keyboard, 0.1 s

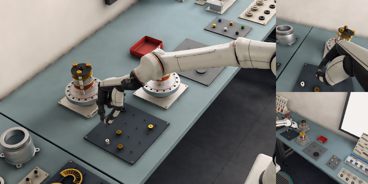R -169 1022 1048, -29 91 -31, -73 0 69, 0, tips 21 49 176, 24 77 178, 9 62 98, -14 57 88, -30 57 79. Base. Camera 1079, -3 66 75, 100 5 0

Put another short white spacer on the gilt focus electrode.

> d15 r11 w13 e1 thumb 1 2 -1 middle 0 0 -2 ring 0 1 -1 little -1 1 -1
